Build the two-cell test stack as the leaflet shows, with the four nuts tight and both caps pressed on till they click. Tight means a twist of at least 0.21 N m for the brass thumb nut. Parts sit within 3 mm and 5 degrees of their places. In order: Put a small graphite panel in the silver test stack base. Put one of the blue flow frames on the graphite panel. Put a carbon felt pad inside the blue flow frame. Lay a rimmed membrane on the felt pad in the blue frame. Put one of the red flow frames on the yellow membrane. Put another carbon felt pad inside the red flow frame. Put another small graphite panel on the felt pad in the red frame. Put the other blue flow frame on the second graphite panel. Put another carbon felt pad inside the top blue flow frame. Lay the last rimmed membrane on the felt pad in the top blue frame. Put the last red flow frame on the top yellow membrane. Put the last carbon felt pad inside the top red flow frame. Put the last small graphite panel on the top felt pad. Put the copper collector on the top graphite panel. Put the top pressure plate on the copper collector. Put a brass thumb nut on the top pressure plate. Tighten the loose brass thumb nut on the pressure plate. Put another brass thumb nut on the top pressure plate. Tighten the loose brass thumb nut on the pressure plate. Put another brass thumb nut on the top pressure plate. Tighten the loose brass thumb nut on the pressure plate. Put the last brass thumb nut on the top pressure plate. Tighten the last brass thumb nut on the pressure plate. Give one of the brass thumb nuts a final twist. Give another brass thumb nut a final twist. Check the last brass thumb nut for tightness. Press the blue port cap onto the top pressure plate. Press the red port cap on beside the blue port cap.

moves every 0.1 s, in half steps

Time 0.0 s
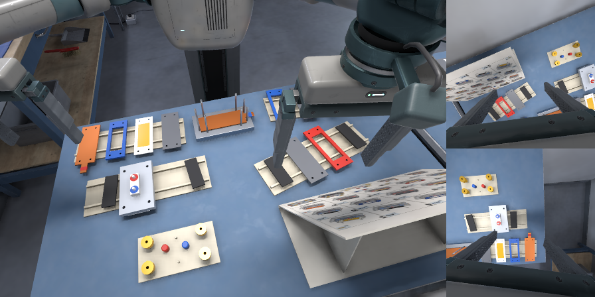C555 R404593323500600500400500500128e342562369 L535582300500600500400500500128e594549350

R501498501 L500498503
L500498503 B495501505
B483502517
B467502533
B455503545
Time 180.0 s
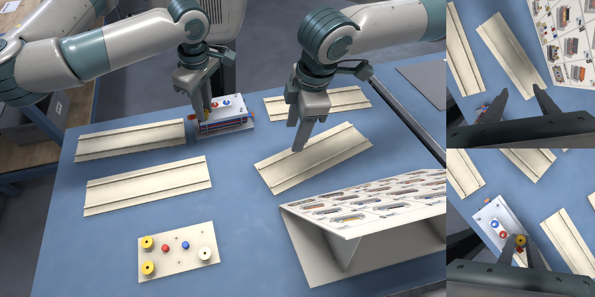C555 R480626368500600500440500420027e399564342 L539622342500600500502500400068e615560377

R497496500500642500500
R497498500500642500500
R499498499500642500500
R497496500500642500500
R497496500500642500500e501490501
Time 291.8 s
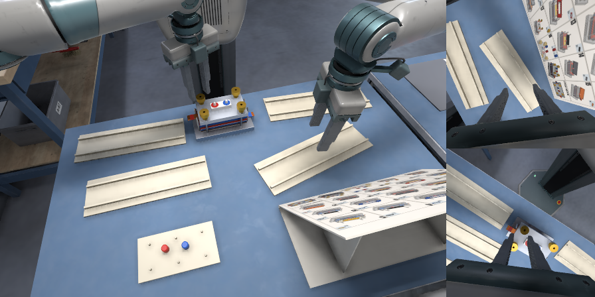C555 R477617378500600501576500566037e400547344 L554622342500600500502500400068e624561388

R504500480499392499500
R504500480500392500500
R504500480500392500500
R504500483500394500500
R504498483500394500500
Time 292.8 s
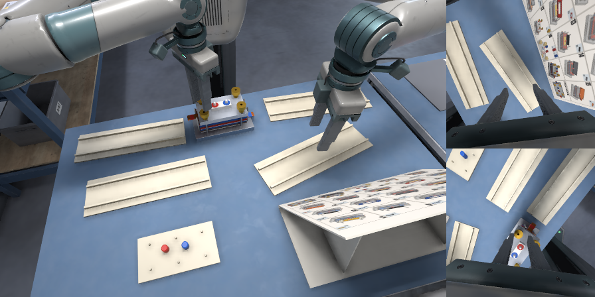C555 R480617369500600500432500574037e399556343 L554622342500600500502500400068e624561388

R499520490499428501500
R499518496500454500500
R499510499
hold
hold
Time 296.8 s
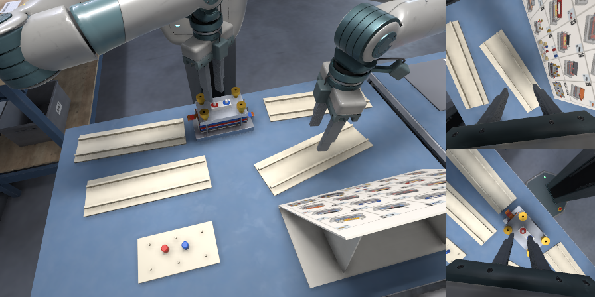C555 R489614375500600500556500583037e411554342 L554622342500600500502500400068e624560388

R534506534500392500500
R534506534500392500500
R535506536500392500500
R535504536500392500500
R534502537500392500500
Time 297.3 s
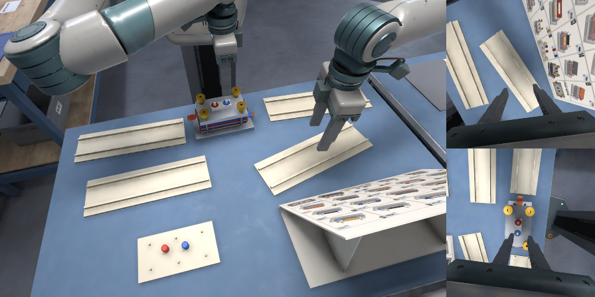C555 R496615383500600499478500598037e423558341 L554622342500600500502500400068e624560388

R532506536500392500500
R532512536500396500500
R528520531500412500500
R520524525500432500500
R512520516501458499500
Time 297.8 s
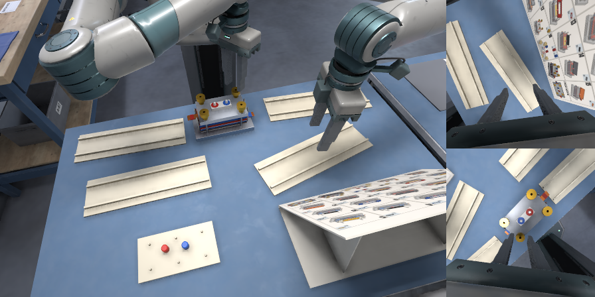C555 R503619389499600499422500563037e433562343 L554622342500600500502500400068e624560388

hold
R498502504500492500500
R497498503500498500500
hold
hold
R500512503
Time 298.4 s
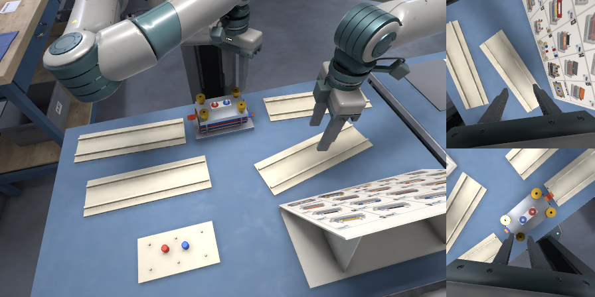C555 R503620389500600500419500559037e434563343 L554622342500600500502500400068e624560388

R498526504
R500534506
R501530504500508500463
R500518503500546500500
R497508503500590500500
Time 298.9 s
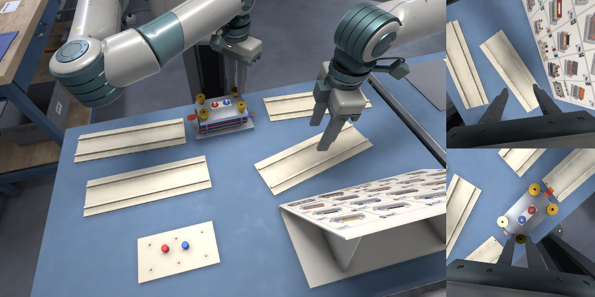C555 R503625390500600500428500570026e434567343 L554622342500600500502500400068e624560388

R499508501500622500500
R497506503500636500500
R497506503500642500500
R497506503500644500500
R497506503500644500500
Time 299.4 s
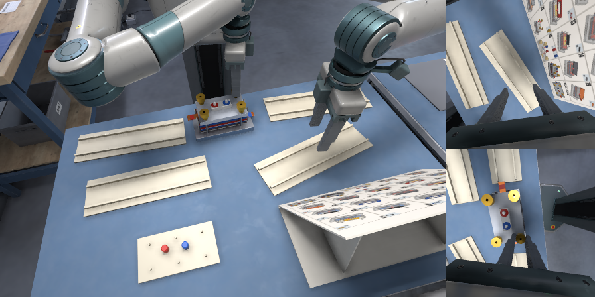C555 R504625389500600500517500598025e434566343 L554622342500600500502500400068e624560388

R497506503500644500500
R496506504500646500500
R497504506500646500500
R498504504500622500500
R498502504500576500500
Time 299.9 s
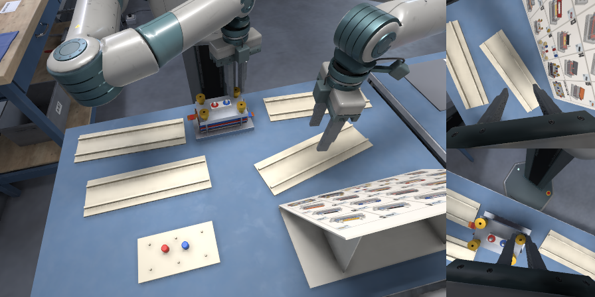C555 R503625389500600500591500541026e434566343 L554622342500600500502500400068e624560388

hold
hold
hold
hold
R500500503500504500515
R500500503500504500512
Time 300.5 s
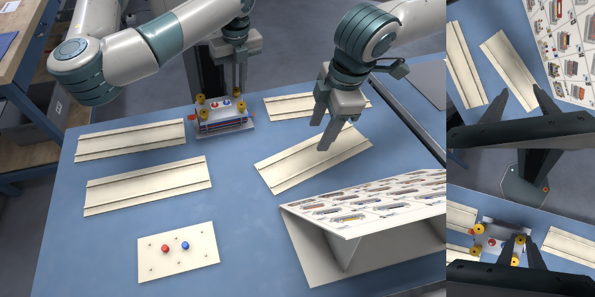C555 R503626390500600500594500534041e434566343 L554622342500600500502500400068e624560388

hold
hold
R496494501
R496470501500498500500
R492444500500490500500
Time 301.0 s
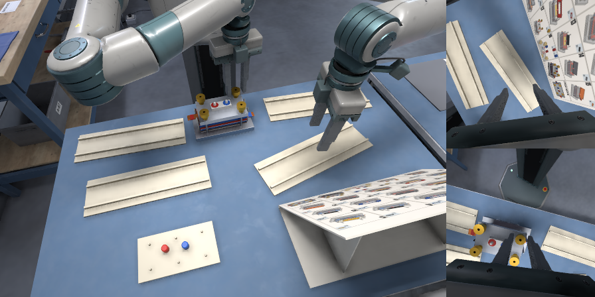C555 R503625390500600500594500533037e434565343 L554622342500600500502500400068e624560388

R480430496500462500500
R465434494500432500500e463456495
R455460492500408500500e451452496
R452484492500396500500e448470496
R452500492500392500500
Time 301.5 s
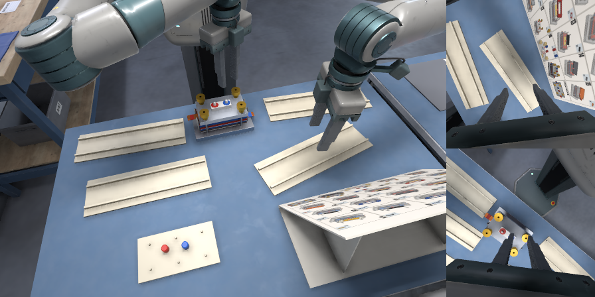C555 R497614388500600500568500574037e427555342 L554622342500600500502500400068e624560388

R452504492500392500500
R451504490500392500500
R450504489500390500500e446506500
R451506490500390500500e438490500
R451508490500390500500
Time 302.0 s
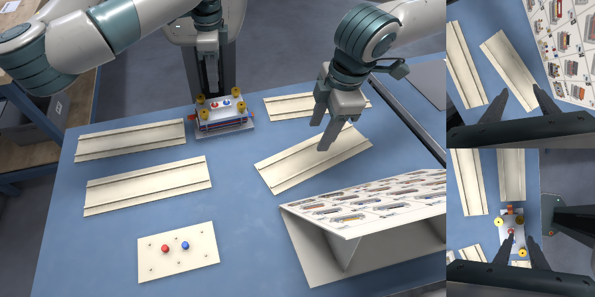C555 R487615385500600500493500600037e415557341 L554622342500600500502500400068e624561388

R449512492500392500500
R451516493500396500500
R456522494499412501500
R465528497499432501500
R476522500500458503500
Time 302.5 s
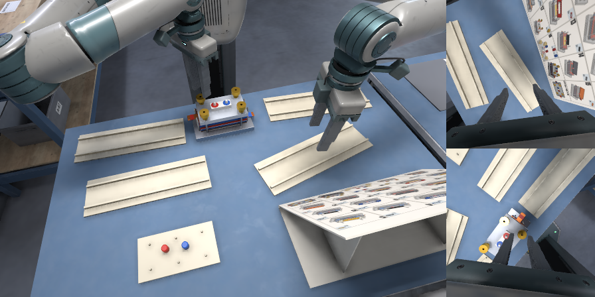C555 R477619384500600500429500571037e405563342 L554622342500600500502500400068e624561388

hold
R496502501500494500500
hold
hold
R500508503
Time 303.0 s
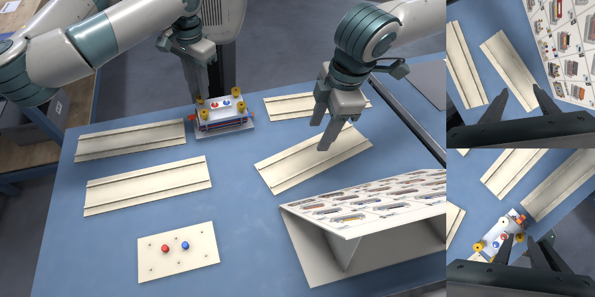C555 R476621383500600500423500564037e403565342 L554622342500600500502500400068e624561388

R501518501
R501526501
R500524500500508500494e496506501
R499516501500546500500e494472500
R499506501500590500500e493456501
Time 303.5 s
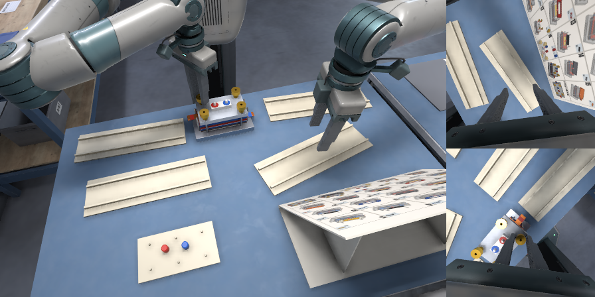C555 R476625383499600500434500575031e403566342 L554622342500600500502500400068e624560388

R500500503500622500494
R499496501500636500500
R500496500499638499494
R499496501499640499500
R500496500499640499500
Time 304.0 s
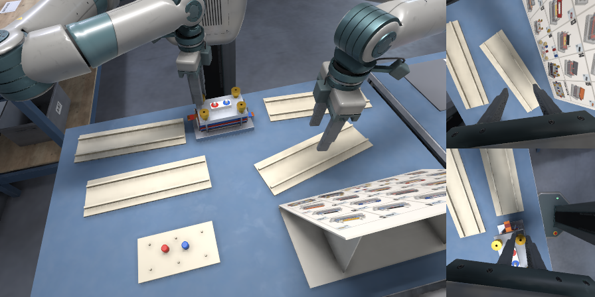C555 R476625383500600501527500596026e403561342 L554622342500600500502500400068e624561388

R500496500499640499494
R499496501499640501500e497482500
R499496501499642501500
R497496500499618501500
R499496501500574500500
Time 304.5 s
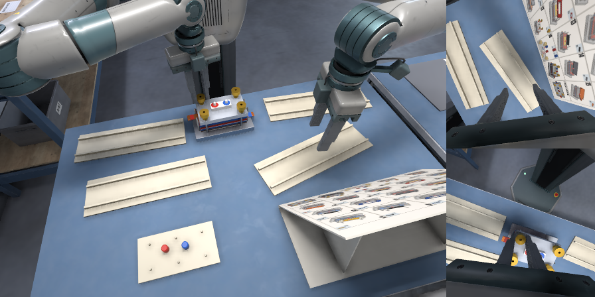C555 R476625383500600501594500534027e403558342 L554622342500600500502500400068e624561388

R499496501499534499500
hold
R499496501500504500504
R499496501500502500500
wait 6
R499494501
hold
hold
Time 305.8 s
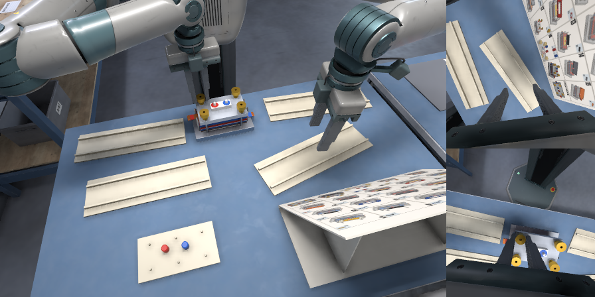C555 R476625383500600501597500526027e403558342 L554622342500600500502500400068e624561388

R496496501499544501500
R496496501499580501500
R496496501500576500500
R497498503500544500504
hold
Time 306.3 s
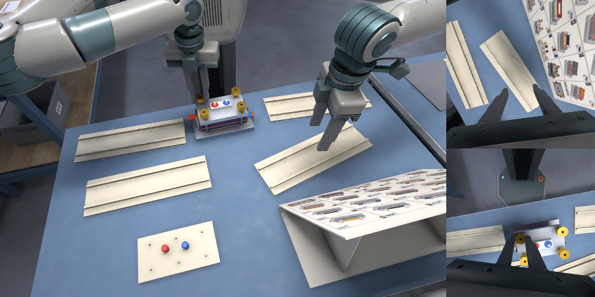C555 R476625383500600500599500488027e402557342 L554622342500600500502500400068e624561388

R497498503500504500504
hold
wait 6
R497498503500520500500
R497498503500538500500
R497496503499538501500
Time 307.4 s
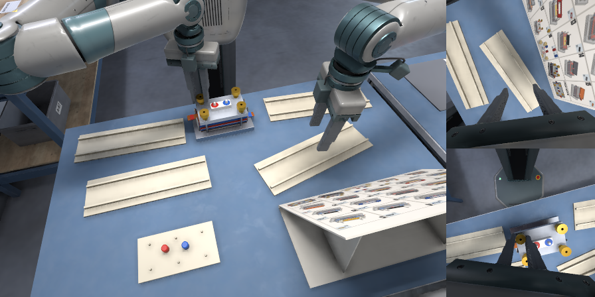C555 R476625383500600500598500478026e402557342 L554622342500600500502500400068e624561388

R497498503499522501504
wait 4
R497498503500502500504
hold
hold
R497498503500502500515
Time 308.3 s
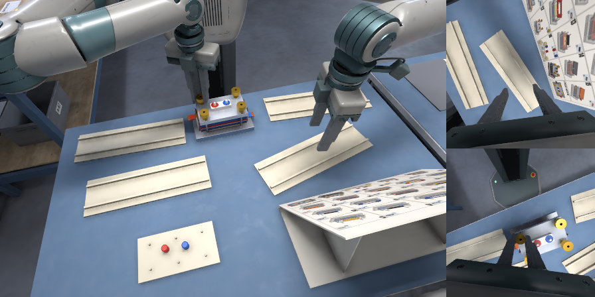C555 R476625383500600500595500469025e403556342 L554622342500600500502500400068e624561388

R497498503500502500512
hold
hold
R500484500500496500500
R504458499500488500500
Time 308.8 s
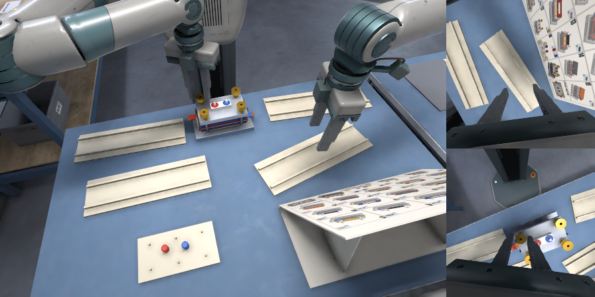C555 R476624383500600500595500470037e403556342 L554622342500600500502500400068e624561388

R516440494500466500500
R532438490500434500500
R543452488500410500500
R550472487500396500500
R550488484500392500500e544512495
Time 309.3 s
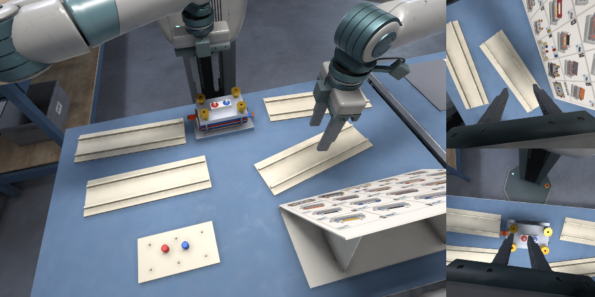C555 R484614380499600500597500525037e408551342 L554622342500600500502500400068e624561388

R553496484500390500500
R552500483499390499500
R550504484499390499500
R549506485500390497500
R550506487500390500500
